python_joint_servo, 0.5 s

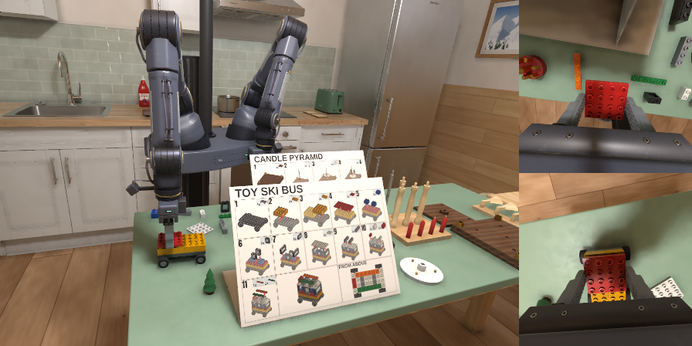R joints 19 44 -22 109 -7 18 93, 368 -402 828, 0 0 -100, -87 50 0, 63. L joints -33 52 1 119 -42 27 53, 321 2 891, 0 0 -100, -36 -93 0, 63. Torso joints 596. Base. Camera 1043 -766 1298, -65 68 -34, 70 71 6
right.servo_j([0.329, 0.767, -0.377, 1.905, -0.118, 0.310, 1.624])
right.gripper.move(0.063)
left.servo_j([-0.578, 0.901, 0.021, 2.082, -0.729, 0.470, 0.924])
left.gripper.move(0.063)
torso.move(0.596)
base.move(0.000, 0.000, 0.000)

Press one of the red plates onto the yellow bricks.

right.servo_j([0.360, 0.770, -0.346, 1.901, -0.153, 0.303, 1.647])
right.gripper.move(0.053)
left.servo_j([-0.578, 0.904, 0.021, 2.081, -0.730, 0.469, 0.924])
left.gripper.move(0.053)
